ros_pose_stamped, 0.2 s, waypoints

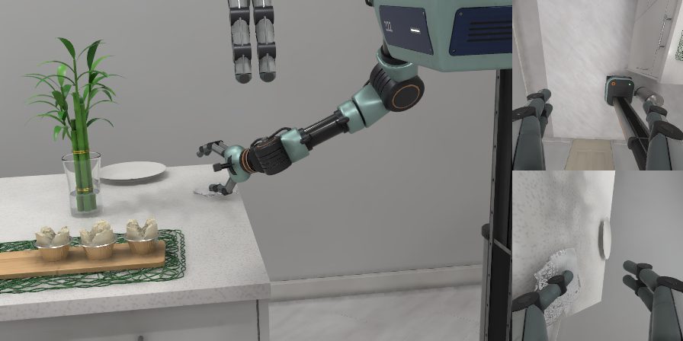R 418 -618 976, 59 -75 -30, 18 -24 96, 71, tips 0 -44 145, 12 44 147, -12 44 147. L 411 361 1343, 0 0 -100, 0 -100 0, 126, tips 0 75 145, 12 -74 147, -12 -74 147. Camera 485 1097 1415, -10 -96 -25, -99 12 -4
right_pose: {position: {x: 0.4184, y: -0.6185, z: 0.9760}, orientation: {x: 0.762, y: 0.260, z: 0.197, w: 0.559}}
right_gripper: {position: 0.0713}
right_thumb: {thumb_x: 0.0000, thumb_y: -0.0440, thumb_z: 0.1453}
right_index: {index_x: 0.0115, index_y: 0.0443, index_z: 0.1467}
right_middle: {middle_x: -0.0115, middle_y: 0.0444, middle_z: 0.1467}
left_pose: {position: {x: 0.4112, y: 0.3614, z: 1.3432}, orientation: {x: -1.000, y: 0.000, z: 0.001, w: 0.000}}
left_gripper: {position: 0.1261}
left_thumb: {thumb_x: 0.0000, thumb_y: 0.0751, thumb_z: 0.1454}
left_index: {index_x: 0.0115, index_y: -0.0741, index_z: 0.1465}
left_middle: {middle_x: -0.0115, middle_y: -0.0741, middle_z: 0.1465}

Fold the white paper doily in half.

right_pose: {position: {x: 0.4166, y: -0.6189, z: 0.9686}, orientation: {x: 0.763, y: 0.260, z: 0.197, w: 0.558}}
right_gripper: {position: 0.0730}
right_thumb: {thumb_x: 0.0000, thumb_y: -0.0459, thumb_z: 0.1453}
right_index: {index_x: 0.0115, index_y: 0.0447, index_z: 0.1467}
right_middle: {middle_x: -0.0115, middle_y: 0.0447, middle_z: 0.1467}
left_pose: {position: {x: 0.4111, y: 0.3616, z: 1.3431}, orientation: {x: -1.000, y: 0.000, z: 0.001, w: 0.000}}
